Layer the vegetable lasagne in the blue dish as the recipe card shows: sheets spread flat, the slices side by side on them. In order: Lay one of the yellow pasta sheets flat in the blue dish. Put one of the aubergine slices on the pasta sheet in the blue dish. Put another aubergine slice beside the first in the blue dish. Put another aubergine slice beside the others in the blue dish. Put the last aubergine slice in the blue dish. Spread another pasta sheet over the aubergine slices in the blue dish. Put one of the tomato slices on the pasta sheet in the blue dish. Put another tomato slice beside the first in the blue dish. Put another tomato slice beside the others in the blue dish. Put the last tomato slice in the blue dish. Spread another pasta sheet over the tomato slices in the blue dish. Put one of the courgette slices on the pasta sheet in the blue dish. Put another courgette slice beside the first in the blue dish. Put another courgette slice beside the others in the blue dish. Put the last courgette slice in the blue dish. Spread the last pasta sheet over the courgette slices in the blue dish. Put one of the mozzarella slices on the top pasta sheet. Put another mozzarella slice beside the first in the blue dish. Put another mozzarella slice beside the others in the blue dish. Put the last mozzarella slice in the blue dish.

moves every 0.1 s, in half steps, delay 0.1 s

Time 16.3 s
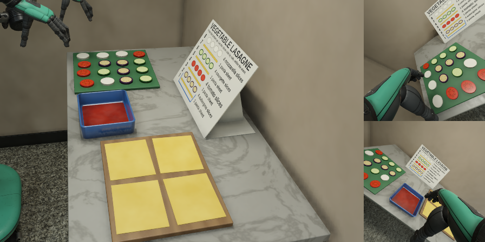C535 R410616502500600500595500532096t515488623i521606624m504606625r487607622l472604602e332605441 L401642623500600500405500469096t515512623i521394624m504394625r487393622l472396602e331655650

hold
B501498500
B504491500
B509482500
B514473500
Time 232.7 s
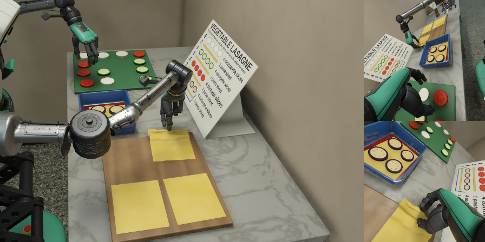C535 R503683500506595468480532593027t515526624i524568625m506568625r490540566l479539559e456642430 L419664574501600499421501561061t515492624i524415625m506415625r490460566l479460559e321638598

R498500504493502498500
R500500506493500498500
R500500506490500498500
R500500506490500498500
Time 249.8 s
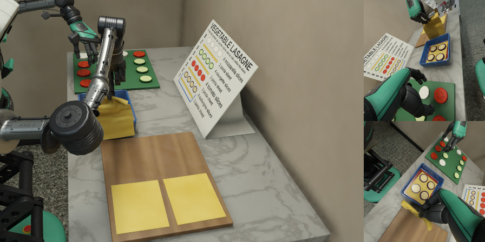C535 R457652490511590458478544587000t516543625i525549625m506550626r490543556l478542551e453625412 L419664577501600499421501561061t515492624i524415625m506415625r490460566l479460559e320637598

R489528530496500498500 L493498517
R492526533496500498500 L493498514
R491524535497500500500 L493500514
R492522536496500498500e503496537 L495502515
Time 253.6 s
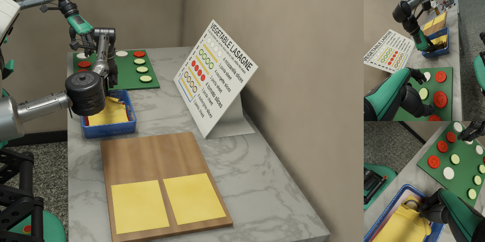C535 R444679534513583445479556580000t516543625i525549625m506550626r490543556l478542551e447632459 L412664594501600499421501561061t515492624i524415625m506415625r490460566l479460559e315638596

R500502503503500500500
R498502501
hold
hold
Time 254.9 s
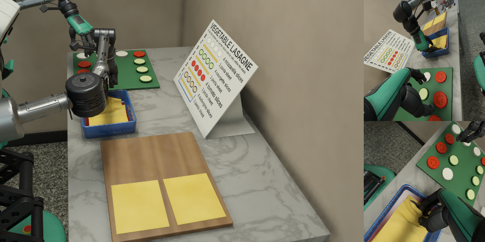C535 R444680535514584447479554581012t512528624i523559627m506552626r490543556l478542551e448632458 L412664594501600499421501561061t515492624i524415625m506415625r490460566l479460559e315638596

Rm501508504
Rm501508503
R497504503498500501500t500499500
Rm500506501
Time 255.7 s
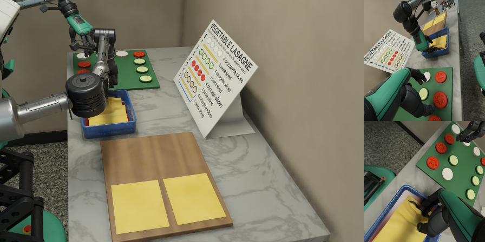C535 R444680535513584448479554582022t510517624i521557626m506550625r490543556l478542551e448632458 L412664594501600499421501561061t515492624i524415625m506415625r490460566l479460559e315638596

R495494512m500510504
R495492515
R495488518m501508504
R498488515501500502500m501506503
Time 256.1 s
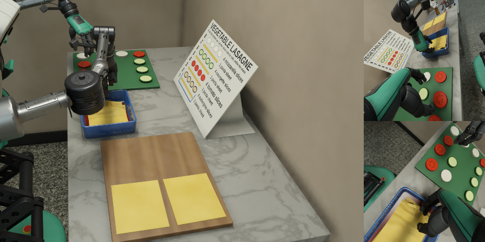C535 R443678537513584447479554581024t510517624i521557626m506553627r490543556l478542551e446631461 L412664594501600499421501561061t515492624i524415625m506415625r490460566l479460559e315638596

R496488511504500502500m502503503e497488503
R498488507507500502500m501500501
R498490504508500501500m500496499
R497490503508500501500m498498498
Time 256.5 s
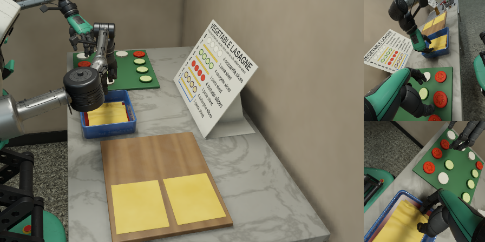C535 R443676539512586450479551583025t510517624i521557626m507556629r490543556l478542551e446630461 L412664594501600499421501561061t515492624i524415625m506415625r490460566l479460559e315638596

R497490500507500502500m498503500e504492489
R500488500507500502500m498505500e502486487
R501488502507500502500e504482486 Le500502500
R500492500507500502500m499502499e505490488
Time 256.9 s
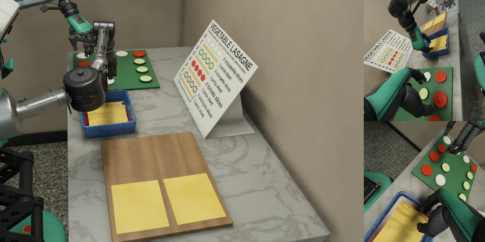C535 R443674540512588455478547586026t510517624i521557626m505557628r490543556l478542551e447628459 L412664594501600499421501561061t515492624i524415625m506415625r490460566l479460559e315637596

R498494501507500502500m500500499
Rm500499498
R497498500504500502500
hold
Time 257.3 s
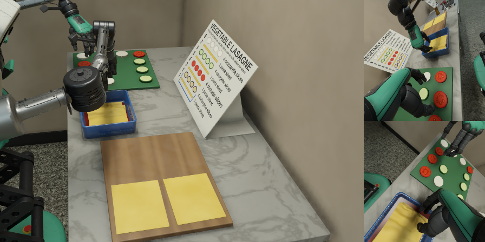C535 R442673540511590459478543588026t510517624i521557626m504557626r490543556l478542551e448627457 L412664594501600499421501561061t515492624i524415625m506415625r490460566l479460559e315637596

hold
hold
R503490495501500502500t505509500i503511500m502511500r500498507l501498506 L498500501
R506478489504500502500 L498502501
R514462480510500502500 L500506503
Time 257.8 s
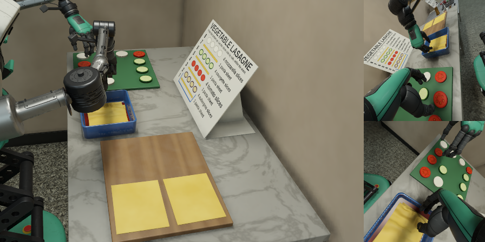C535 R442672540510591459477542588026t511518624i521559626m505560626r490542558l478541552e448627456 L412664594501600499421501561061t515492624i524415625m506415625r490460566l479460559e315637596

R523456469513500502500r500500502 L501510502500498500500
R537458451514500504500r500500502l500500502 L501512502
R551466437511500504500e522500422 L500512500
R563478429511500504500r500500502e520504419 L500512500
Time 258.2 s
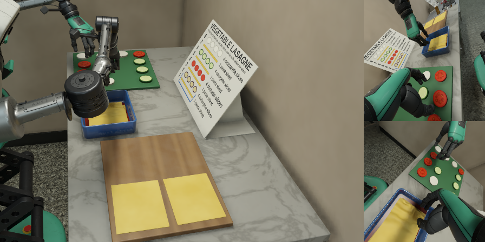C535 R447664534509594467477534591028t515525624i524568626m506568626r490541563l479540557e451626447 L412666595501600499420501560061t515492624i524415625m506415625r490460566l479460559e315637596

R567486428510498502500l500499501e517510422 L500514500500498500500e496504498
R569492427508498503500e511514424 L500514500
R567494425508500503500 L499514498500498500500
R567490425507500502500 L498510501
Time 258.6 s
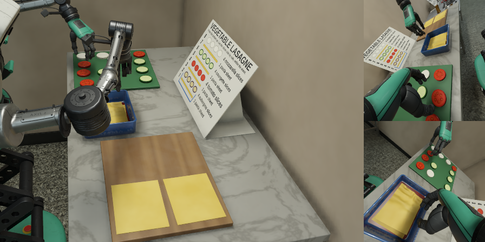C535 R462661518507596475475526593027t515525624i524568626m506568626r490541565l479539559e455629427 L412669595501600499420501559061t515492624i524415625m506415625r490460566l479460559e314637595

R565496422507500502500 L498514501
R565500422 L498514501
R563506421504500502500 L498516501
R562510419e492510446 L497514500500498500500
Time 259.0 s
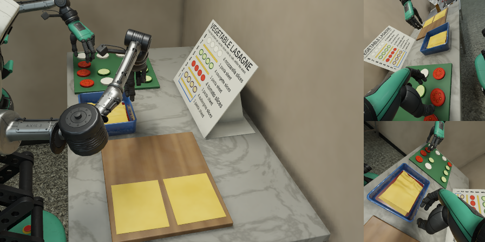C535 R473660505506598479475522594027t515525624i524568626m506568626r490541565l479539559e455632417 L412672595501600499419501559061t515492624i524415625m506415625r490460566l479460559e313637595

R561512418e491508447 L499514498
R558512420500500500500e490506455 L500514500
R558512423 L500516503
R556506424501498502500 L501514504
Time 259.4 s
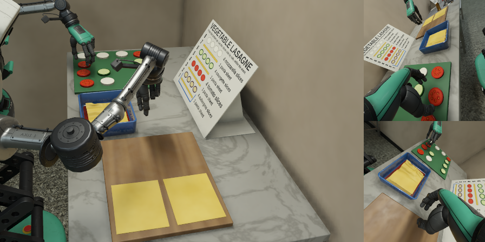C535 R485663489505598480475520595027t515525624i524568626m506568626r490541565l479539559e453634406 L411675595501600499419501558061t515492624i524415625m506415625r490460566l479460559e313638594

R553508421 L498516501
R554510419 L498514501
R555512420500500500500 L500514500
R556512422e493500480 L500514500
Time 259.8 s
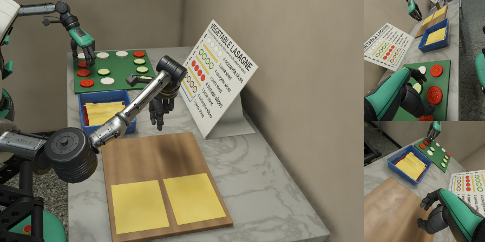C535 R498665471505598481474519595027t515526624i524568626m506568626r490541565l479539559e451637399 L411678596501600499419501558061t515492624i524415625m506415625r490460566l479460559e312637594

R559514422502500499500e495498488 L499516498
R561516420e498500494 L497514500e496504498
R558514420e498498501 L497510500
R551524418500500500500e503504503 L497516500
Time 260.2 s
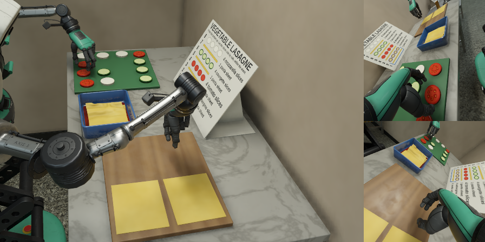C535 R509667457505598483474518595027t515526624i524568626m506568626r490541565l479539559e450636397 L411681596501600499419501558061t515492624i524415625m506415625r490460566l479460559e312637594

R545524424e501504502 L500514500
R533536434e500510497 L500514500
R521538448e499512493 L499510498
R512532463e499510493 L500508500
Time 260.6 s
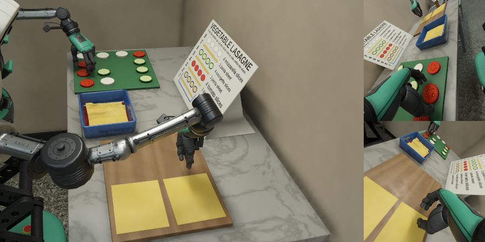C535 R518673442505599483474517595027t515526624i524568626m506568626r490541565l479539559e450637398 L411684595501600499419501558061t515492624i524415625m506415625r490460566l479460559e312638594

R507522475 L500506500
R504512489
hold
hold
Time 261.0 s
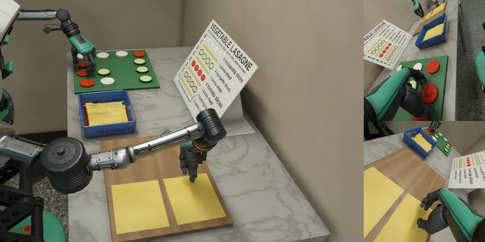C535 R520678436505598483474518595027t515526624i524568626m506568626r490541565l479539559e450639396 L411685595501600499419501558061t515492624i524415625m506415625r490460566l479460559e312638594

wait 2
L500500500
L500504500
L500508500
L500510500
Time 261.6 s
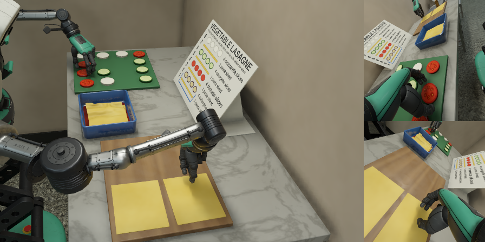C535 R520678436505598483474518595027t515526624i524568626m506568626r490541565l479539559e450639396 L411685595501600499419501558061t515492624i524415625m506415625r490460566l479460559e312638594

L502508499
L502506499
L502504499
L500504500
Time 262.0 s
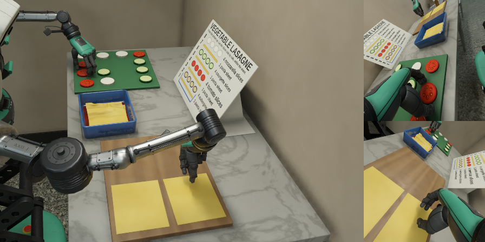C535 R520678436505598483474518595027t515526624i524568626m506568626r490541565l479539559e450639396 L411687595501600499419501558061t515492624i524415625m506415625r490460566l479460559e312638594

L498504501
L498504501
L500500500
hold
hold
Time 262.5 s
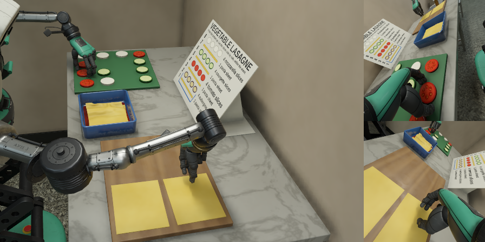C535 R520678436505598483474518595027t515526624i524568626m506568626r490541565l479539559e450639396 L411688595501600499419501558061t515491624i524415625m506415625r490460566l479460559e312638594

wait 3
Lt500498500i500502500m500501500
L498500501t500495500i500505500m500505500
Li500505500
Lt500495500i500505500m500505500
Lt500495500i500505500m500505500
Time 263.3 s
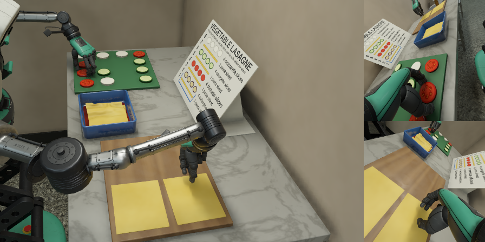C535 R520678436505598483474518595027t515526624i524568626m506568626r490541565l479539559e450639396 L411688596501600499419501558054t515489624i524419625m506419625r490460566l479460559e312638594

Li500505500m500505500
Lt500501500i500499500m500505500
Lt500497500i500501500m500501500
Lt500492500i499503500m500501500r500500498l500500499
Lt500489499i499505499m500502499r500500497l500500497
